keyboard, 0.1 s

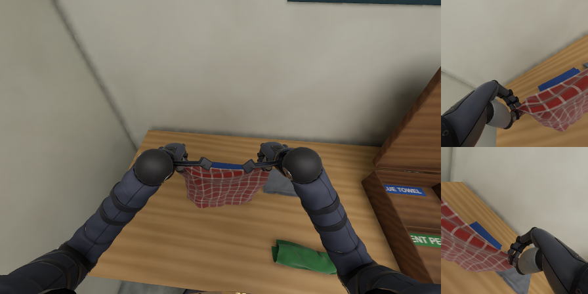R 140 487 326, -1 100 9, -8 -9 99, 0, tips 16 43 123, 23 55 125, 6 54 124, -10 43 56, -22 42 51. L -123 488 323, -1 100 9, 4 9 -100, 0, tips 14 -40 123, 23 -55 125, 7 -54 124, -11 -43 56, -22 -42 51. Base. Head 0 50. Camera 810, 0 77 64, 100 0 0

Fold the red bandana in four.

B 0 0 -3.7
